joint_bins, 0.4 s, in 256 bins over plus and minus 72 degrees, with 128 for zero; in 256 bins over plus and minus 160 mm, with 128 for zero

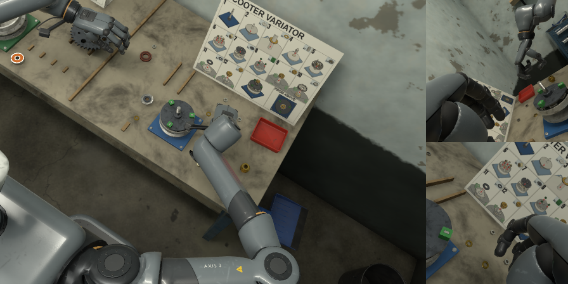R joints 64 76 -80 118 47 -47 62, 591 -184 121, 0 0 -100, 97 24 0, 24, tips 17 19 108, 26 73 109, 6 44 75, -13 40 67. L joints 38 69 -33 93 137 -53 -68, 599 190 185, 16 -51 -84, -25 81 -54, 31, tips 17 -23 123, 26 -70 124, 6 -71 125, -15 -71 121. Torso joints 668. Base. Camera 103 -277 1106, 41 7 -91, 52 -84 17

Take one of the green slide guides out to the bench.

132 113 130 124 127 119 131 45 128 128 128 128 127 128 128 128 128 128 128 128 128 128 128 128 128 128 128 82 128 128 128 128 128 128 128 128 128 128 128 128 128 128 128 128
